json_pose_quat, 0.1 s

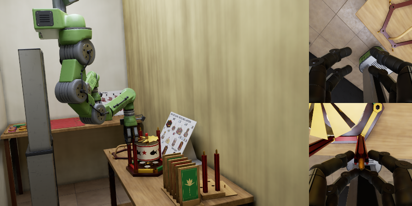R 345 66 197, 0 0 -100, 7 -100 0, 22, tips 18 -17 147, 18 20 147, -18 5 147, -18 -9 147. L 223 592 287, -1 0 -100, 71 -71 0, 30, tips 18 23 147, 18 -23 147, -18 -23 147, -18 23 147. Base. Camera -19 -1559 642, 30 94 -14, 95 -31 -6
{"right": {"position": [0.345, 0.066, 0.197], "rotation": [0.000, 0.999, 0.037, 0.000], "gripper": 0.022, "thumb": [0.018, -0.017, 0.147], "index": [0.018, 0.020, 0.147], "middle": [-0.018, 0.005, 0.147], "ring": [-0.018, -0.009, 0.147]}, "left": {"position": [0.223, 0.592, 0.287], "rotation": [0.001, 0.924, 0.382, -0.003], "gripper": 0.030, "thumb": [0.018, 0.023, 0.147], "index": [0.018, -0.023, 0.147], "middle": [-0.018, -0.023, 0.147], "ring": [-0.018, 0.023, 0.147]}, "base": [0.000, 0.000, 0.000]}

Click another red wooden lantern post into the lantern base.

{"right": {"position": [0.349, 0.064, 0.223], "rotation": [0.000, 1.000, 0.026, 0.000], "gripper": 0.025, "thumb": [0.018, -0.020, 0.147], "index": [0.018, 0.022, 0.147], "middle": [-0.018, 0.008, 0.147], "ring": [-0.018, -0.012, 0.147]}, "left": {"index": [0.018, -0.023, 0.146], "middle": [-0.018, -0.023, 0.146], "ring": [-0.018, 0.023, 0.146]}}
